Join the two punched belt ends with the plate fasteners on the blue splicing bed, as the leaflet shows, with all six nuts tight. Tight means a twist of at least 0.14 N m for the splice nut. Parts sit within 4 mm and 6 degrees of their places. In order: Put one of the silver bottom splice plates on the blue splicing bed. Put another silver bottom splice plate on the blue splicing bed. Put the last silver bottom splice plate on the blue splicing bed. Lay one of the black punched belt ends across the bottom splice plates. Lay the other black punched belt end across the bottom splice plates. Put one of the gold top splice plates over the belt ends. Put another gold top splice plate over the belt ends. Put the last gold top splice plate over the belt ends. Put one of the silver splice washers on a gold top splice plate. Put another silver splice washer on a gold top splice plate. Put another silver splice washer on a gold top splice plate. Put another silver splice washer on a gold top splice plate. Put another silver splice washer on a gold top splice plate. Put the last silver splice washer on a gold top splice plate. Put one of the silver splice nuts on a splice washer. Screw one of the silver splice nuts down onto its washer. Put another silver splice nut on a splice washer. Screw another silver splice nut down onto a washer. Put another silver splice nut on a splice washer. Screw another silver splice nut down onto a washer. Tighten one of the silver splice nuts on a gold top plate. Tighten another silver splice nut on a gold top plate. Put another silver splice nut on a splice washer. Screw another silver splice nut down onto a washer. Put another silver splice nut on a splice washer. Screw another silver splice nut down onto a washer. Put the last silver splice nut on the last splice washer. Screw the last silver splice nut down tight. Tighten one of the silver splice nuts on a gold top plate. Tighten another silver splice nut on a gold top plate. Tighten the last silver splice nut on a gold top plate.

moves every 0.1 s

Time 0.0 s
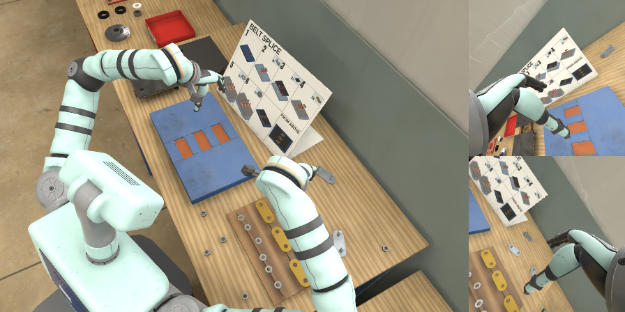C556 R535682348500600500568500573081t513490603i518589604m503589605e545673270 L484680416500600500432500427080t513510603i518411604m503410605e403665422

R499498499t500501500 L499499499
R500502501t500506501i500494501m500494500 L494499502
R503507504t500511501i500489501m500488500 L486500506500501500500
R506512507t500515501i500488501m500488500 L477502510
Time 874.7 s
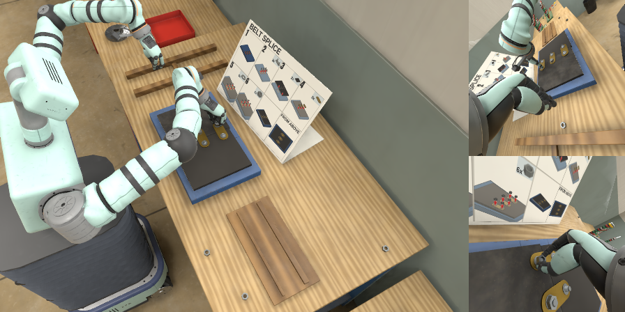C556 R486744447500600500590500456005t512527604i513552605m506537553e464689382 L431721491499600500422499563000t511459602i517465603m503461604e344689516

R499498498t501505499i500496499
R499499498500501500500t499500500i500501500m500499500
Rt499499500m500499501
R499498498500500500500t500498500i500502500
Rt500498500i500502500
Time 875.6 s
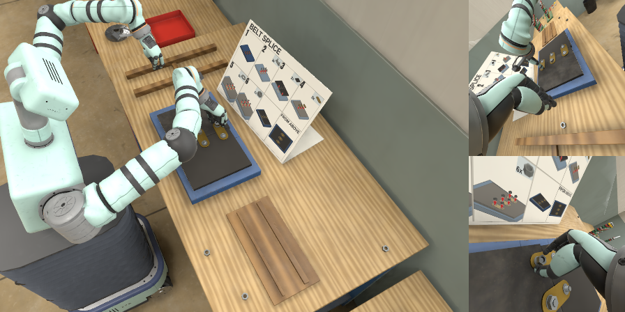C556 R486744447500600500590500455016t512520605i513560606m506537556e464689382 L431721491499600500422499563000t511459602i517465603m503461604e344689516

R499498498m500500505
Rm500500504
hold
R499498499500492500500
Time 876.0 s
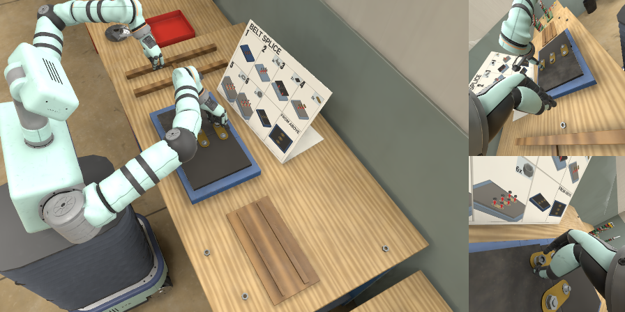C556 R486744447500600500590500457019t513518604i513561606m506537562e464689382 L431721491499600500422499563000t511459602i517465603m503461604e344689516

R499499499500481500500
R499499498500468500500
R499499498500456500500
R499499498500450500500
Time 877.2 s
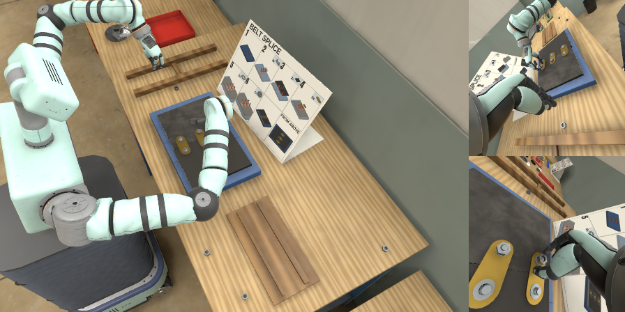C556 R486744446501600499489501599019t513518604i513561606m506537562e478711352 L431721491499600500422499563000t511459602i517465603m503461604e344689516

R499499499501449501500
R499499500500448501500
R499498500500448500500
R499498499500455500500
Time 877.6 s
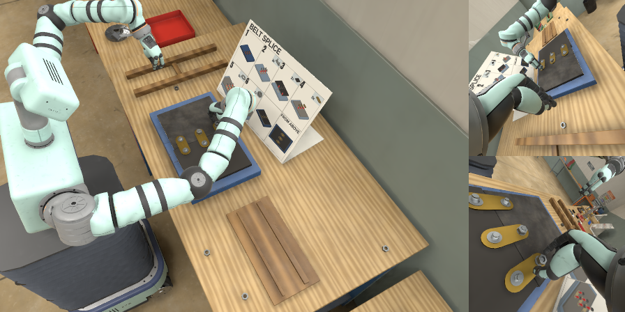C556 R486744446500600500423500563019t513518604i513561606m506537562e473711368 L431721491499600500422499563000t511459602i517465603m503461604e344689516

R499498499500464500500
R498498498499477499500
hold
hold
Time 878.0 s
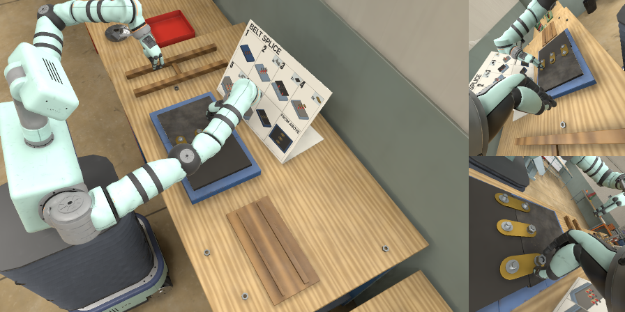C556 R486744447500600500408500540019t513518604i513561606m506537562e466705382 L431721491499600500422499563000t511459602i517465603m503461604e344689516

R499498497500500499500
hold
hold
hold
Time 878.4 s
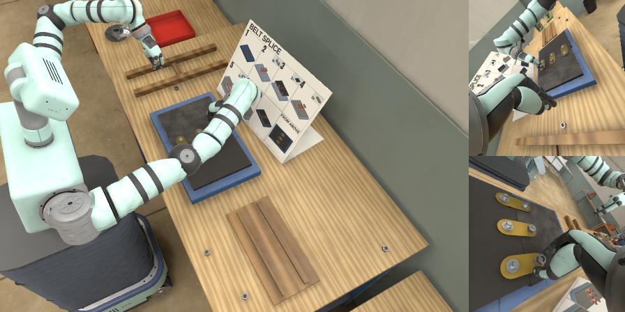C556 R486744447500600500408500540019t513518604i513561606m506537562e466705382 L431721491499600500422499563000t511459602i517465603m503461604e344689516

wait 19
Rt500503500i500497500
Rt500505500i500495500
Rt500505500i500495500
Rt500505500i500494500
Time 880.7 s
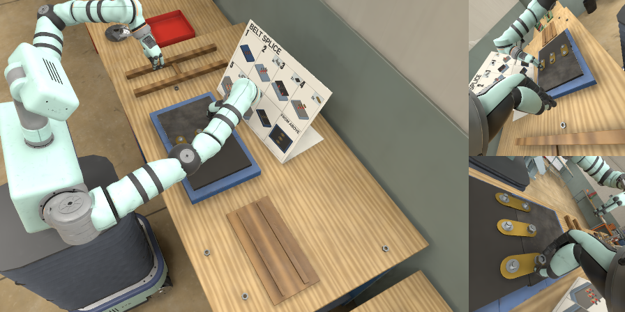C556 R486744447501600500408500540013t513522604i513557606m506537562e466705382 L431721491499600500422499563000t511459602i517465603m503461604e344689516

Rt500504500i500494500
Rt500504500i500494500
Rt499504500i500494500
Rt500504500i500499500
Rt500503499i501495498
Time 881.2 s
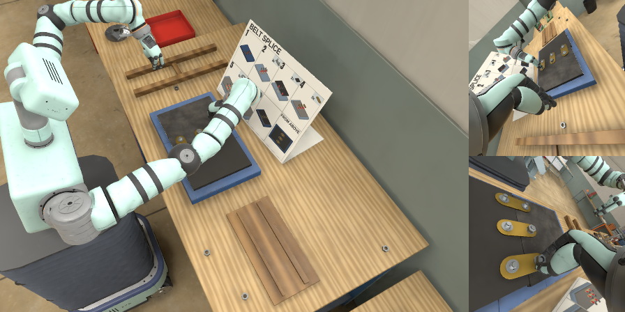C556 R486744447501600500408500540006t513526605i513553606m506537562e466705382 L431721491499600500422499563000t511459602i517465603m503461604e344689516

Rt501507498i502491497m500500498
R498499497500502500500t501510496i502487495m500500497
R498499497500512500500
R499498497500525500500t501511497m500500497
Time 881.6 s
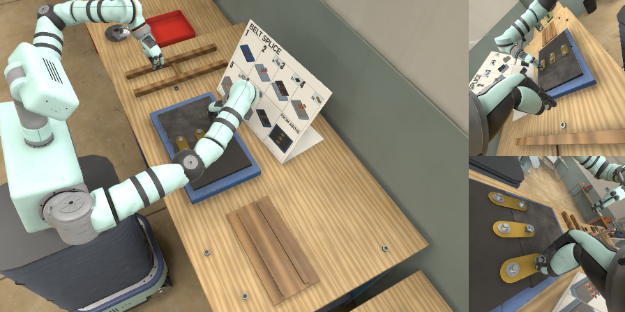C556 R486744447501600499414501551005t512526604i513550605m506537559e468707378 L431721491499600500422499563000t511459602i517465603m503461604e344689516

R500498497501537500500i502489497e520522458
R500499497501547500500m500500497
R499498497501551500500
R499498498501552500500
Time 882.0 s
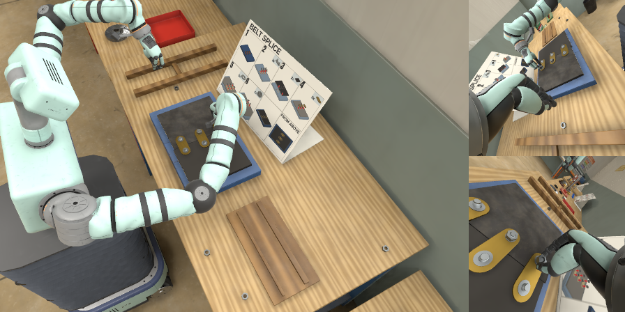C556 R486744446502600499459502591005t511527604i514552606m506537557e476714359 L431721491499600500422499563000t511459602i517465603m503461604e344689516

R499499498502552501500t503510497i501487496m500500498
R499499498502551501500
R498498498501551500500
R498498498501552500500t503510497m500500498
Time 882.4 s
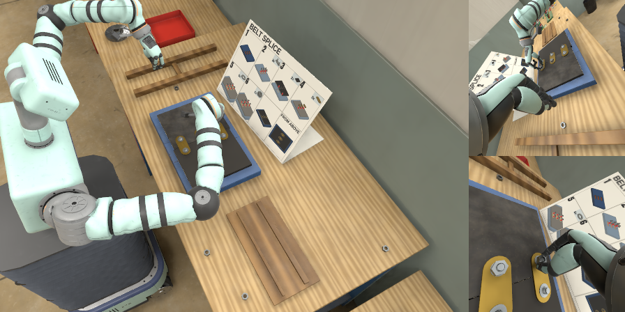C556 R486744446500600499544501590005t512527604i513552606m506537555e479708351 L431721491499600500422499563000t511459602i517465603m503461604e344689516

R499498499501552500500
R499498499501552500500
R498498499500552499500
R499499499500552499500
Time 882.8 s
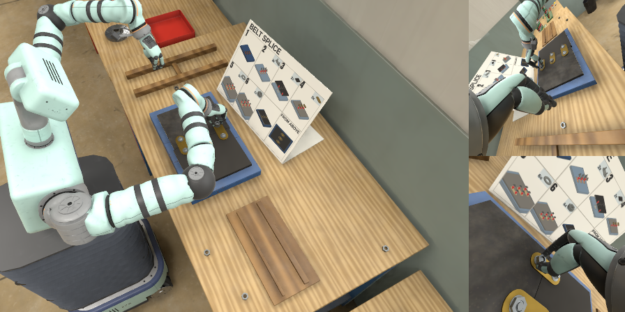C556 R486744446499600500591500541005t512527604i513552606m506537553e476700362 L431721491499600500422499563000t511459602i517465603m503461604e344689516

R499499499500552499500
R499498499499551499500
R499498499499542499500
R499498499500531499500
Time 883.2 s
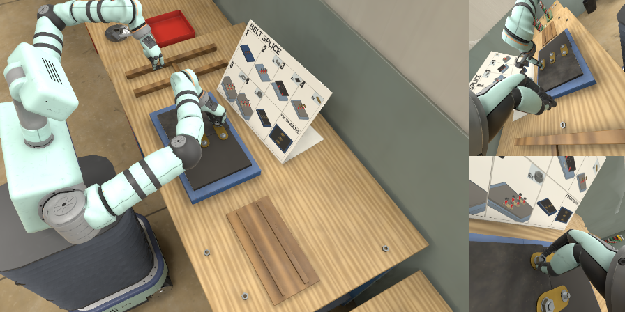C556 R486744447500600500594500465005t512527604i513551606m506537553e467691379 L431721491499600500422499563000t511459602i517465603m503461604e344689516

R499497499500518499500
hold
R499498499500501500500
hold
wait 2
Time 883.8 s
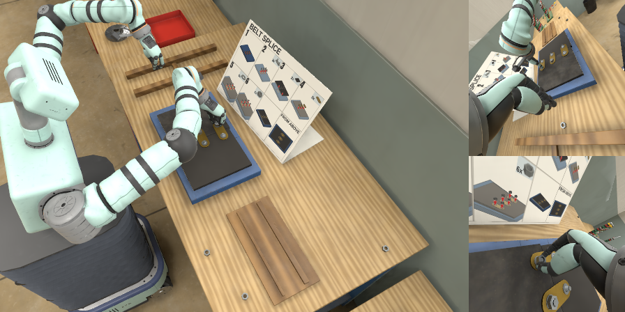C556 R486744447501600500590499455005t512527604i513551606m506537553e464689383 L431721491499600500422499563000t511459602i517465603m503461604e344689516

Rt502506499i501493498
R500499499t500501500i500499500
Rt500499500i500501500
Rt500499500i500502500
Rt501498500i500502500
Rt501498500i500503500
R499499498t501492499i500508499m500499502
Rm500499506
